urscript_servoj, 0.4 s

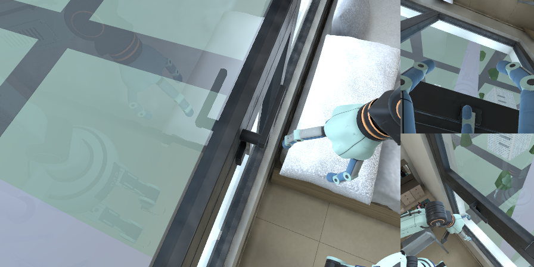R joints 25 -14 87 9 81 -103, 370 -124 1372, 35 -4 -94, 19 98 3, 106, tips 0 -64 148, 51 29 148, -51 29 148. Torso joints 287. Camera 424 184 1955, 26 -39 -88, -91 -39 -10
servoj([0.4353, -0.2364, 1.5184, 0.1590, 1.4079, -1.7920])
rq_move(66)
set_thumb([0.000, -0.064, 0.148])
set_index([0.051, 0.029, 0.148])
set_middle([-0.051, 0.029, 0.148])
set_torso([0.287])

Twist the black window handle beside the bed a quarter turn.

servoj([0.5158, -0.3624, 1.6437, 0.2960, 1.1580, -1.7430])
rq_move(29)
set_thumb([0.000, -0.071, 0.146])
set_index([0.062, 0.035, 0.146])
set_middle([-0.062, 0.035, 0.146])
